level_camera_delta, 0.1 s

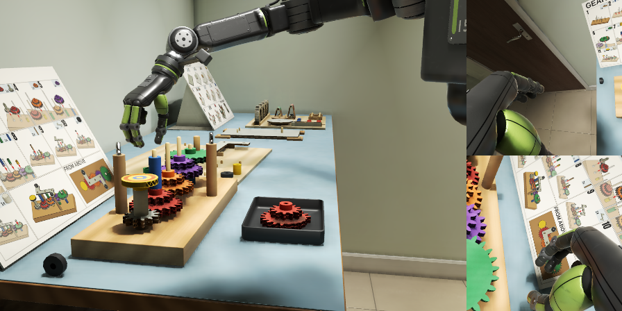R -179 173 1004, 0 100 -1, -74 0 -67, 32, tips 15 24 124, 24 70 125, 7 71 125, -10 40 66, -21 39 60. L 32 -165 589, 0 100 0, 93 0 36, 96, tips 15 12 123, 21 -106 124, 4 -106 125, -13 -107 122, -28 -104 102. Base. Camera 1108, 0 20 98, 100 0 0

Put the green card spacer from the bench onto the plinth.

R493519538501537500501t500500500i500500500m500500500r500500500l500501499 L500500499 B500500500
